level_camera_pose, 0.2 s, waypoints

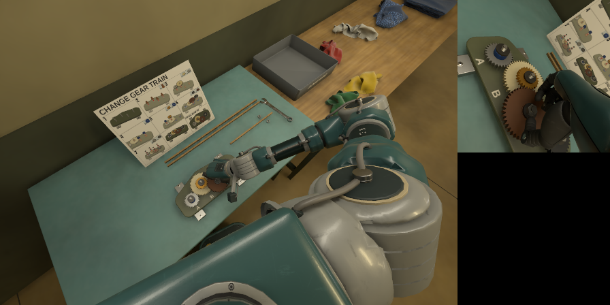R -48 699 220, 1 100 0, -96 1 28, 18, tips 16 23 107, 17 69 108, 6 43 74, -10 41 66, -21 39 59. Base. Camera 1614, 0 90 44, 100 0 0
R488675305501600500404501528018t500500500i500500500m500500500r500500500l500500500 B500500500

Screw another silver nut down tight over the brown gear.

R488676305501600500400501507013t500502499i500495499r500500499l500501499
